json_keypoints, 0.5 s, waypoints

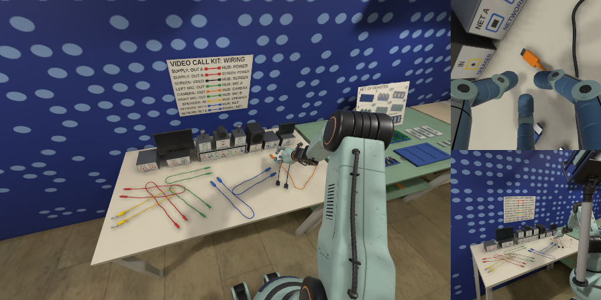R 593 -279 64, 70 9 -70, -70 -10 -71, 21, tips 0 -18 147, 16 9 147, -16 9 147. Base. Head -14 44. Camera 52 190 731, 70 -17 -69, -24 -97 0
{"arm": {"points": [509.0, -289.8, 148.3, 607.5, -276.6, 78.1, 579.2, -280.6, 49.3], "thumb": [0.0, -18.3, 146.8], "index": [15.6, 9.3, 146.8], "middle": [-15.9, 9.2, 146.6]}, "base": [0.0, 0.0, 0.000], "head": [-0.244, 0.767]}

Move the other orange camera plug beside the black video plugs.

{"arm": {"points": [517.4, -285.5, 143.7, 616.4, -269.3, 74.7, 588.5, -273.8, 45.6], "thumb": [0.0, -18.2, 146.7], "index": [16.2, 9.1, 147.1], "middle": [-16.0, 9.3, 146.9]}}
